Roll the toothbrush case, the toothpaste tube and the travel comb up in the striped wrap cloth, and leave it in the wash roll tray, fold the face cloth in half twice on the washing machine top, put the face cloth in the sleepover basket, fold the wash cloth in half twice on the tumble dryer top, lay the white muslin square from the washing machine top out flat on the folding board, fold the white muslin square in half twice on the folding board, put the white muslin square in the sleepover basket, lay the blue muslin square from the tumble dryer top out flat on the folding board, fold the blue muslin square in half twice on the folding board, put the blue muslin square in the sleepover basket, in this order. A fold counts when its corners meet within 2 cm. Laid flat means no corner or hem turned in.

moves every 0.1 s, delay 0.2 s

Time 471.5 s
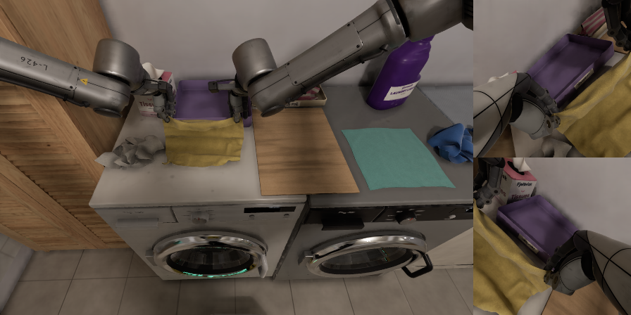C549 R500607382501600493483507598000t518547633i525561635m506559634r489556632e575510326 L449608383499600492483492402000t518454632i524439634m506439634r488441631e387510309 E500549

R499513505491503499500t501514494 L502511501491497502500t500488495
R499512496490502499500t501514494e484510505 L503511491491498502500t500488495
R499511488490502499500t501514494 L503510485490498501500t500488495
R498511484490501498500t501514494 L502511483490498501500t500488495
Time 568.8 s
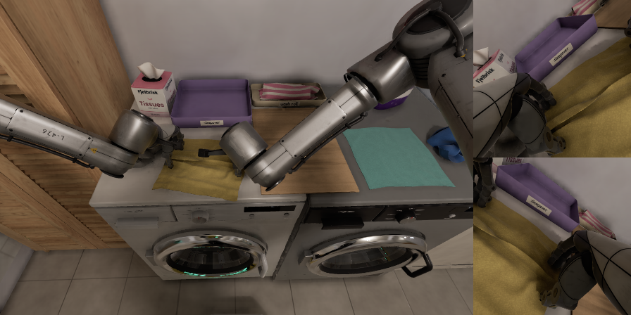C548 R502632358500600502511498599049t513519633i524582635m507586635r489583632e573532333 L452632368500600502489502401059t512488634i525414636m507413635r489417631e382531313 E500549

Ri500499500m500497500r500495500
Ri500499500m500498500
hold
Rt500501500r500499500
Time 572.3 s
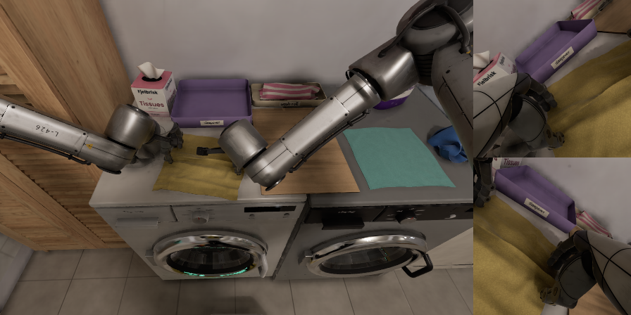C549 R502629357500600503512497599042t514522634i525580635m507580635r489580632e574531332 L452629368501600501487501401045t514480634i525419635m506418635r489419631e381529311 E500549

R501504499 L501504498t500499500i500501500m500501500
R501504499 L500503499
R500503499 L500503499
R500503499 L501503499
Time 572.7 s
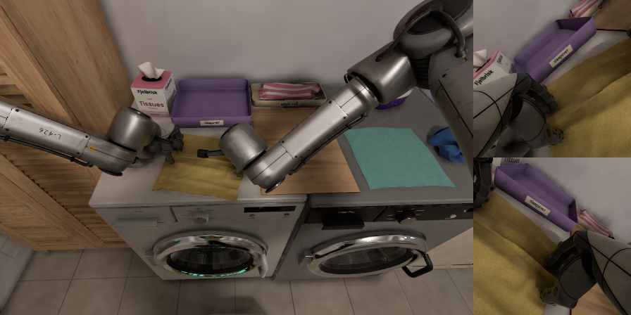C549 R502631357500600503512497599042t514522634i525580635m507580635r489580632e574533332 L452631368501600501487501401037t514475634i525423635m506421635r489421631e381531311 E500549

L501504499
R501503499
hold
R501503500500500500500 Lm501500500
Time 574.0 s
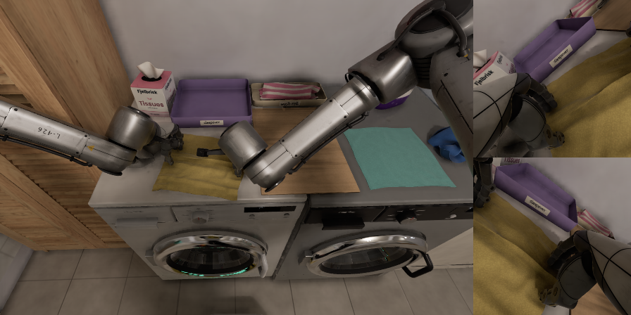C549 R502630356500600502513498599046t513519634i525581635m507582635r489582632e574532331 L452630367500600501486501401046t513481634i525419636m507419635r489419631e380530310 E500549

R501503499 L501503499r500495500
R501506500 L501506500
R500505500 L501504499
hold
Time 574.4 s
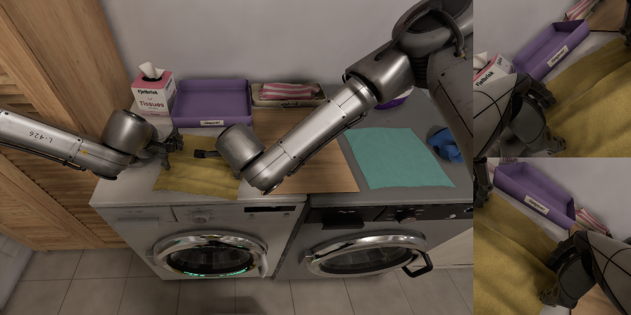C549 R501630354500600502515498599046t513520634i525581635m507582635r489582632e573533332 L452630365500600502482502402064t512489634i525409636m506409635r489409631e379531309 E500549

hold
hold
hold
hold
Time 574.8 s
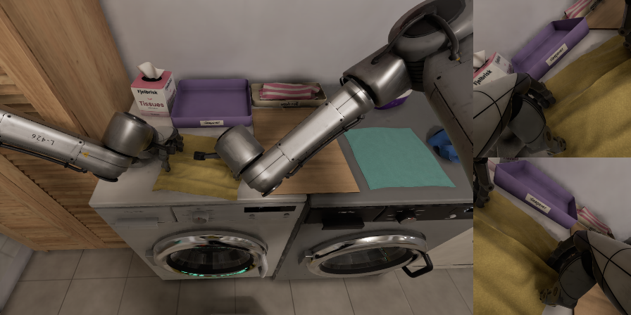C549 R501631354500600502515498599046t514520634i525581635m507582635r489582632e573534332 L451631364500600501482501402064t512489634i525409636m506409635r489408631e379532309 E500549

R501501499 L501501499
R501503499 L501503499
R501505499 L501505499
hold
R501504499
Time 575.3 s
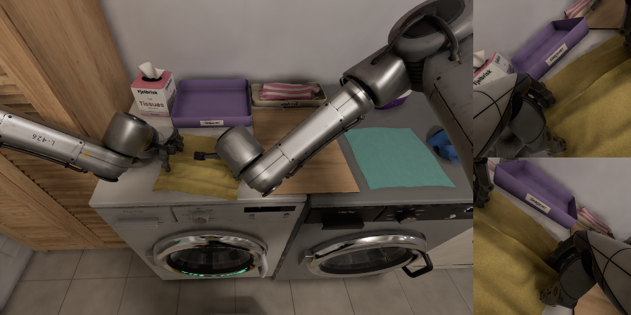C549 R501632354500600502515498599046t514520634i525581635m507582635r489582632e573534333 L451632365500600501482501402065t512490634i525409636m506409635r489408631e379532310 E500549

Rt500499500 L501504499t500501500
R501503499 L501503499
hold
hold
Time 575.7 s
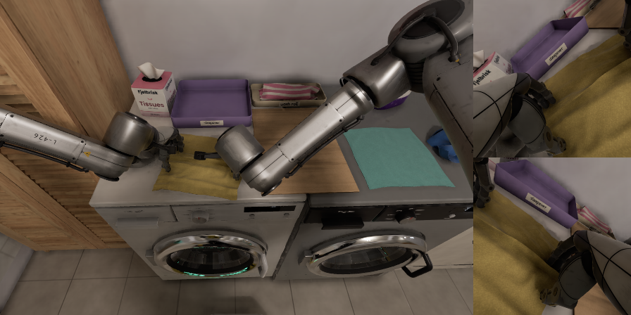C548 R501632355500600501515499599045t514520634i525581635m507582635r489582632e573535333 L452632365500600501482501402065t512490634i525409636m506409635r489408631e379532311 E500549

Li500499500
hold
Lt500500499m501499500
hold
Rt500499501
Rm500500501 Lt500497501i500501500m500501501r500502500
Lt500495501m500501500r500504500
Lt501490500i500505500m499502500r500505500
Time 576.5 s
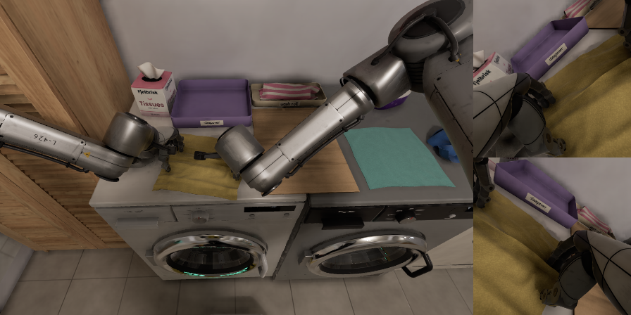C548 R501632355500600501515499599045t514520634i525581635m507582635r489582632e573534333 L452632365500600501482501402066t512490633i525408636m507408635r489408631e379532310 E500549

R501503499t500498500 Lt501483499i500508500m499504500r500504500
L500503499t502477497i499511499m500506499r500503500
Rm500500499 Lt501480497i499511499m500508499r500504500
L500502498t500486497i499511498m500508499r500507500
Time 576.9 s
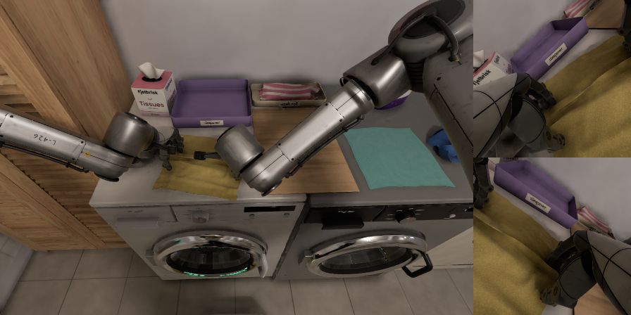C548 R501632355500600501515499599045t514520634i525581635m507582636r489582632e573534333 L452632365500600501482501402051t514480633i525414636m506411635r489413631e379532310 E500549

L500502498t499495500i500507499m500507500r500508500
Rt500501500i500499500m500499500r500498500 L500503498500500500500t497514503i501497501m500499501r500501500
Rt500503500r500496500 Lt498511503i501496501m500498501r500499500
R501502499t501510499i500495500m500498500r500495500 Lt498513503i501497502m500501502r500501500
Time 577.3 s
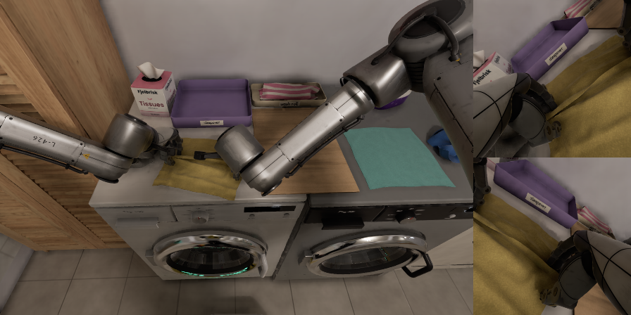C549 R501632355500600501515499599046t514520634i525581635m507582635r489582632e573534333 L452632365500600502482502402025t516464631i524425634m506421634r489421631e379533310 E500549

R501503500t501518496i499491498m500496499r500496500 L500503498t498511502m500503501r500502500
R501503501t501520496i499489498m500494499r500497500 L500504498500500500500t499502501i500501500m500501500r500503500
R501502501t501515496i499491498m500494499r500496500 L500504498t500492499i500505499m500502499r500505500
R501502500t500508498i500494499m500495500r500496500 L500504497t501486497i499508498m500503499
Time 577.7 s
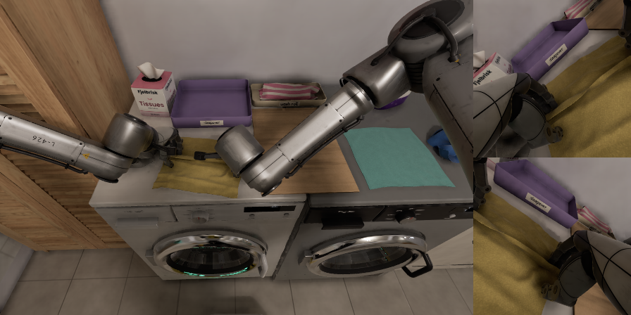C549 R501632355500600501515499599028t516533632i524574634m507578634r489577632e573535333 L452632365500600502482502402035t515473633i525421636m506421636r489421631e378533310 E500549

Rt499505499i500495499m500495500r500495500 L500503498t501482496i499509498m500504499
R501502500t499502500i500497500r500496500 Lt501486496i499508498m500504499r500502500
Rt498498502i500499501r500496500 Lt500493498i500505499m500503500r500503500
Rt498495503i501502502m500500502r500497500 Lt499500500i500502500r500503500
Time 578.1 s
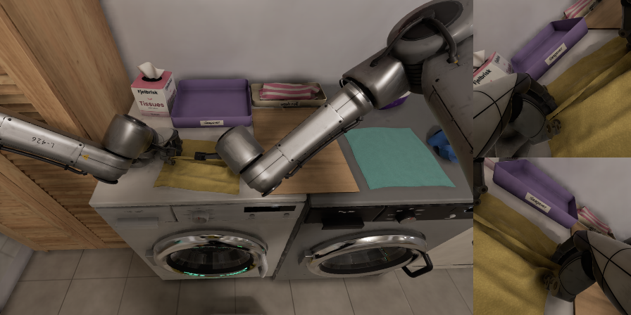C549 R501632355501600502515498599008t518544629i524566633m507570633r489571632e573535333 L452632364500600502482502402014t518458630i524430633m506425634r489426631e378533310 E500549

Rt498494503r500497500 Lt498505502i500499501r500503500
Rt498494502r500497500 Lt498507503i500497501m500499501
R501503498500500500500m500500501r500497500 Lt498507503i501497501r500502500
Rt499495502i500502501 Lt498506502m500499501
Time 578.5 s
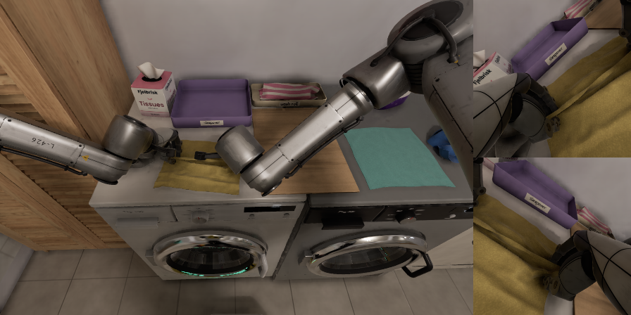C549 R501632356500600502515498599011t517540632i524566634m507569634r489567632e573535333 L451632364500600502482502402011t518457631i524433633m506427634r489429631e378533310 E500549

Rt499495502 Li501497501
Rt499494502i500502501r500499500 Lt499506502r500501500
R501503499499500500500m500500501r500499500 Li500498501
R501503499497500500500 L501502499498500501500t499506502i500498501m500499501
R501503499495500501500r500499500 L501502499497500501500
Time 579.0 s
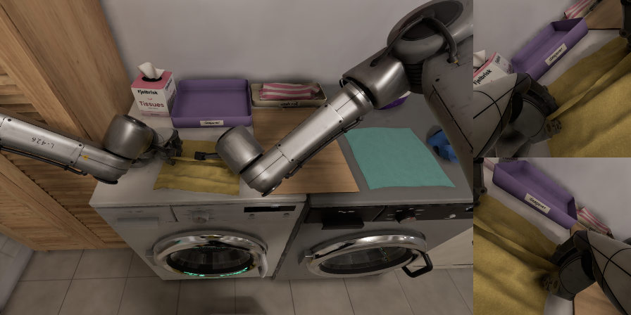C549 R501632356501600503515497599012t517539633i524567635m507569634r489564632e573535333 L451632364501600502482502402017t517461632i525430634m506427634r489431631e378533310 E500549

R501503499
R501502499m500500501 L500503499498500500500r500501500
R501502497499500500500 L499503497
R500503495 L499502494
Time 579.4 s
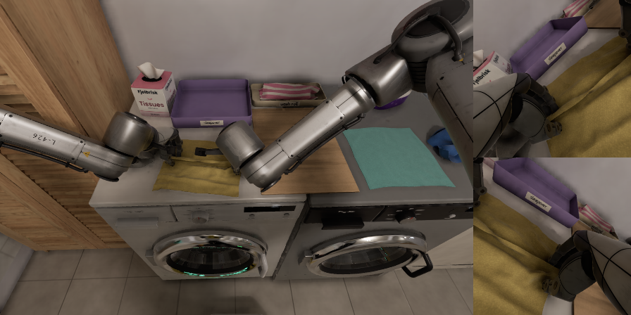C549 R501632356500600498515502599017t516535634i524567635m506568635r489563632e574534333 L452632364500600500482500402020t516464634i525429635m506427635r489432631e379532310 E500549

R500503494 L499502493
R500502494 L499503493
R500502494 L499503493
R500503494 L499503493
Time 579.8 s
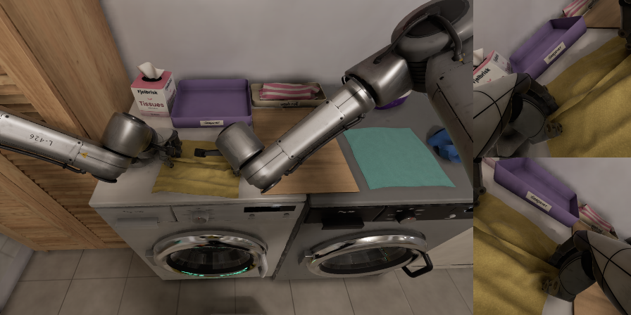C549 R501632354500600498515502599017t516534634i524568635m506568635r489563632e574534332 L451632363500600499482499402022t516466634i525428635m506426635r489432631e378531309 E500549

R500503494 L499502493
R501502494 L499503493
R501502494 L499503493
R500503495 L499502493
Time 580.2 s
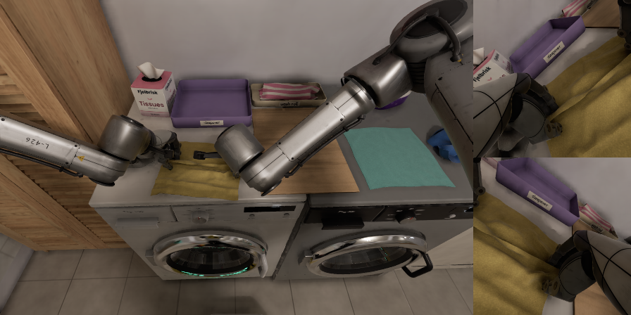C549 R501632353500600498515502599018t516534634i524568635m506568635r489563632e573535333 L451632360500600499482499402023t516466634i525428635m506426635r489432631e377532308 E500549

R500503496 L500503495
hold
hold
R501502498498500500500 L500502499498500501500
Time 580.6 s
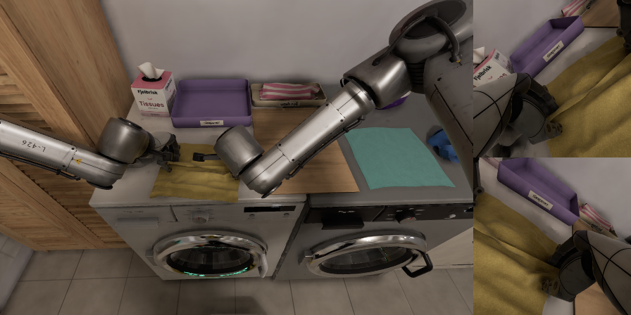C549 R501632352500600498515502599018t516534634i524568635m506568635r489563632e573535333 L451632359500600499482499402023t516466634i525428635m506426635r489433631e376532308 E500549

R502501499492500501500 L500502500493500502500
R502500500487501502500 L501501501488500503500
R502500497t500498500i500502500m500502500r500503500 L500501498t499503500i500498500m500498500r500497500
R501501493t499494500i500505500m500506500r500509500 L499501493497500501500t499508500i500495500m500496500r500491500
R500501493t499493500i500508500m500508500r500512500 L498501492t498511500i500493501m500494501r500490500
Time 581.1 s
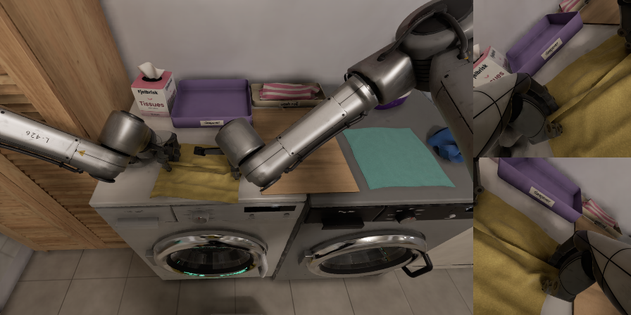C549 R501631351499599489516511598018t516534634i524568635m506568635r489563632e575533332 L451631359498600491482491402023t516467634i525428635m506426635r489433631e379528310 E500549

R500501495501500500500t499494500i501507501m500507501 L499501495501500500500i500494501r500491500
R500502496507500499500i501506501m500505501 L499503496507499499500i500495501m500496501
R500502496513500498500i501505501m500504501e488506503 L500503496512499498500i500495500m500497500
R500502496513500498500 L499503496511500498500
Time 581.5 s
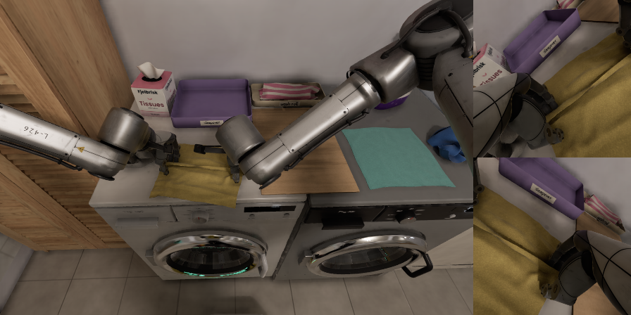C549 R501631349498599487516513598030t515527634i524573635m506574635r489575632e575533332 L450631357498599490482490402038t514477634i525423635m506422635r489422631e379527309 E500549

R499502497510500498500i500503501 L499502498507500498500
R500501498506500499500i500499500 L500502498504500499500i500501500
R501502499m500499500 Lm500501500
Rm500498500 Li500502500
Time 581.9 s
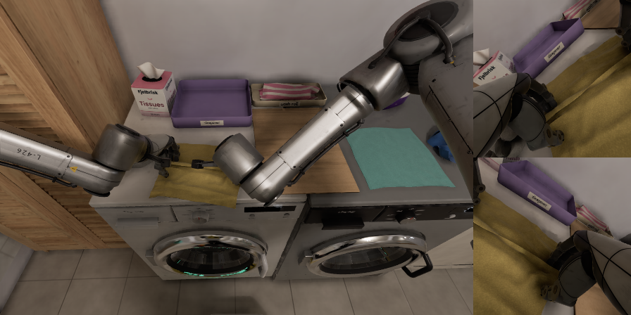C549 R501631349501600504516496599036t514526634i525578636m506577635r489576632e571536333 L450632357501600504483504402043t514478634i525418635m506419635r489420631e374535306 E500549

hold
hold
L501503500r500502500
L501503501t500494499i500504499m500502499r500505500
L501502501501500500500t501486498i499507499m500504499
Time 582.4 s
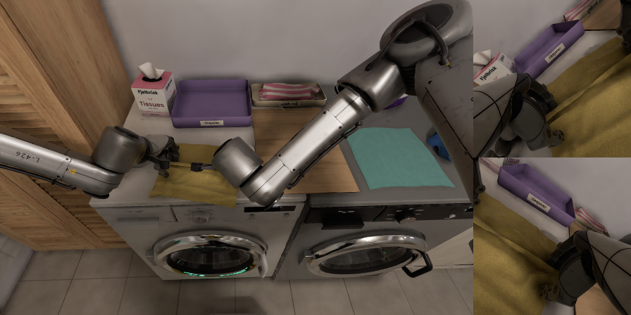C548 R500631349501600506516494599034t515526634i525576636m506576635r489576632e571536333 L450631357501600505482505402042t514478634i525420635m506420635r489420631e373535306 E500549

L501502501t502479496i499510498m500506499
Ri500499500r500498500 L501502501502500500500t501483496i499509498m500505499r500503500
R501502500502500500500t500505499i499497499m500498499r500495500 L501501502t500489497i500508499m500506499r500504500
R501502501t500501500i500498500m500498500r500498500 L501500502t499494498i500506499m500505499r500505500
